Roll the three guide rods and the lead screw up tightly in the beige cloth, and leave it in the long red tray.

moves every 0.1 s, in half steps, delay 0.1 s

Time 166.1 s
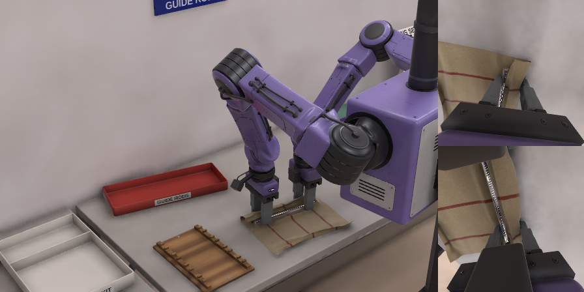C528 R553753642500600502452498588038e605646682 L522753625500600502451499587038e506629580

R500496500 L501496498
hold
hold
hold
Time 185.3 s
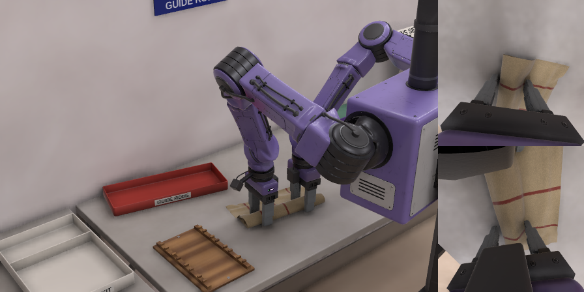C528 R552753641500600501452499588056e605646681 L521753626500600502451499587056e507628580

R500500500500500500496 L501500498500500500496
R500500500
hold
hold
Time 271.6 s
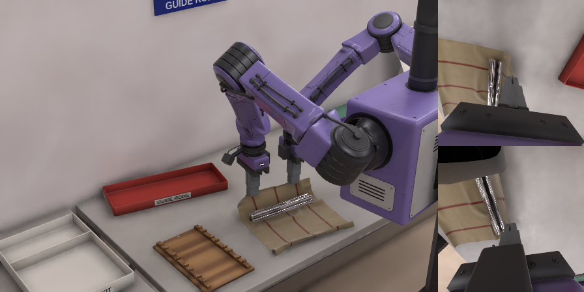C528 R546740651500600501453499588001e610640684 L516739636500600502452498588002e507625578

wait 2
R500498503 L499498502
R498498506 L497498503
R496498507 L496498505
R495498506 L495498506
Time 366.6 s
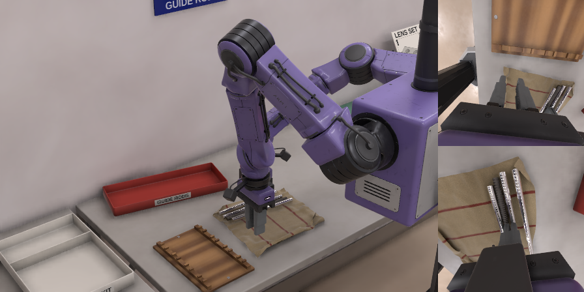C528 R519750637500600501450499587003e588654662 L516736588500600502444498583024e510605554

R501492498
R500486497500500500523
R501484496
R502484494500500500512
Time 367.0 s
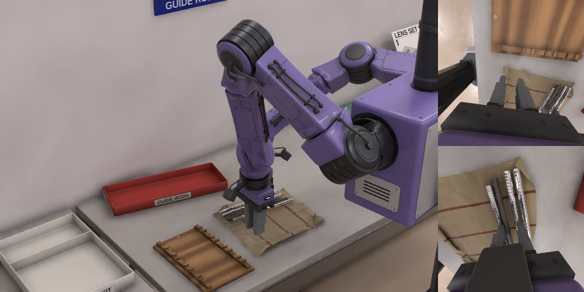C528 R519749637500600501450499587036e588653663 L516736589500600502444498583024e509605553

R506490492
R506494492
hold
hold
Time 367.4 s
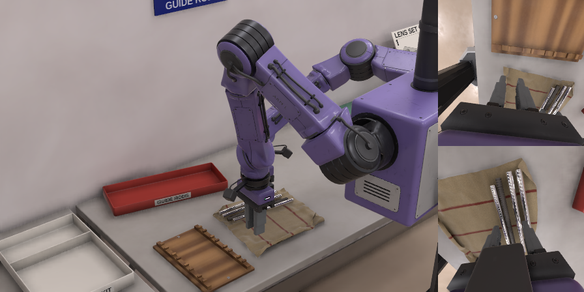C528 R520747636500600501450499587048e588652663 L516736589500600502444498583024e509605553

hold
R504500501498500499505
R512500505
R519500508
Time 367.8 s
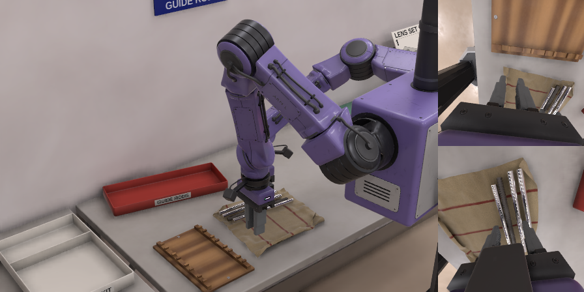C528 R520747636501600501450500587053e589652663 L516736589500600502444498583024e509605554

R525502513
R529502519
R533504520500498500500
R532506521500498500505
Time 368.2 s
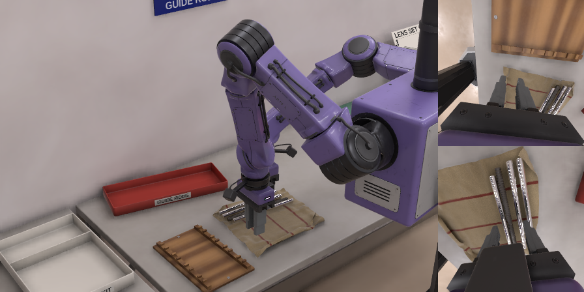C528 R524747638501600500450500587053e591650666 L516736589500600502444498583024e509605554

R529510519
R521518515500500500497e511510515
R516522509e509512511
R509524505500498500500e502518504
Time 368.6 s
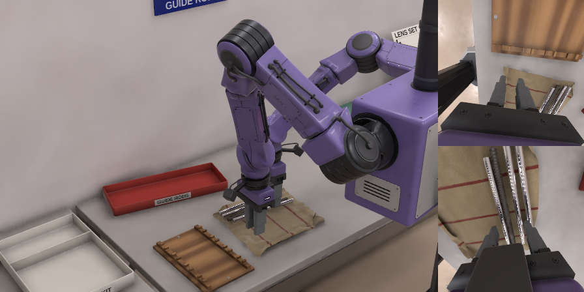C528 R529749641501600500449500586055e594650670 L516736589500600502444498583024e509605554

R504518501e497516500
R498512496 Le500500500
R494506495500500500496
R491502492
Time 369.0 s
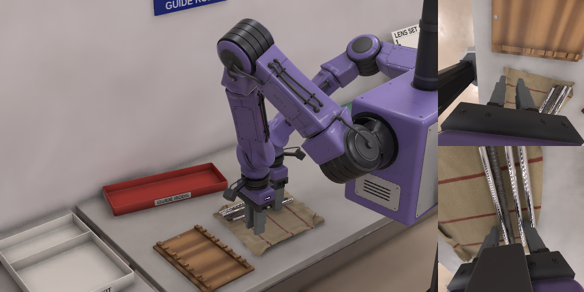C528 R529752641501600500449500586055e594652670 L516736589500600502444498583024e509605554

R488498490500502500497
R485498487
R483498486500500500497
R482500485
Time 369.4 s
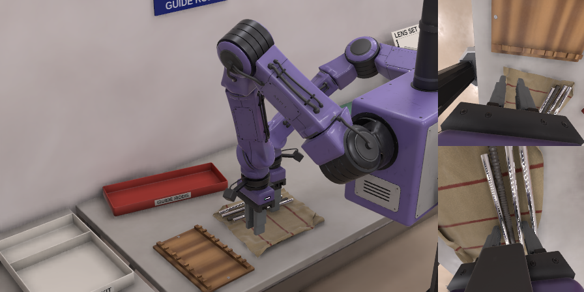C528 R527752640501600500449500586045e592653668 L516736589500600502444498583024e509605554

R482500485500500500497
R480500486
R479500488500502500497
R481500489
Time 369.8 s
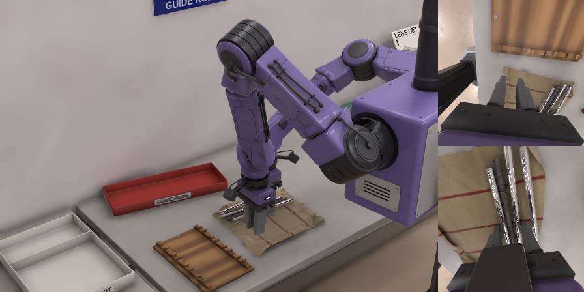C528 R524752637501600500449500586039e590654665 L516736589500600502444498583024e509605554

R485500490
R489500491
R491500492
hold
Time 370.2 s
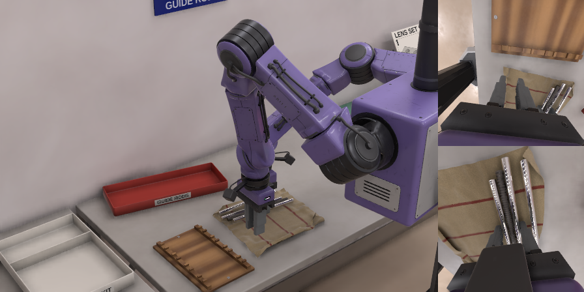C528 R521752635501600500450500586039e588655663 L516736589500600502444498583024e509605554

R497500497500500500503
hold
R500500500500500500491
hold
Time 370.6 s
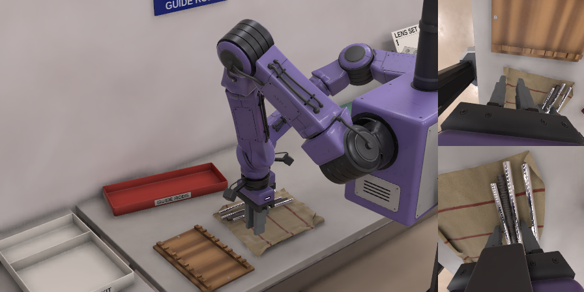C528 R521752635501600500450500586042e588655662 L516736589500600502444498583024e509605554

hold
hold
hold
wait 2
R500500500500500500491
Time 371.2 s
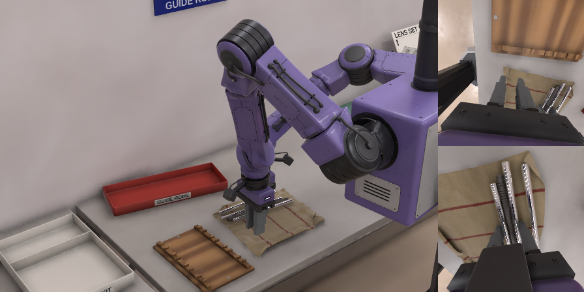C528 R521752635501600500450500586037e588655662 L516736589500600502444498583024e509605554

hold
hold
hold
hold
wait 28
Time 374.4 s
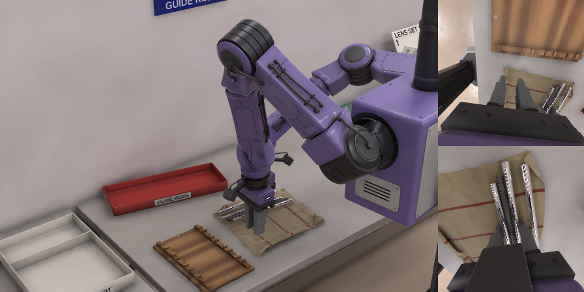C528 R521752635501600500450500586036e588655662 L516736589500600502444498583024e509605554

hold
hold
hold
hold
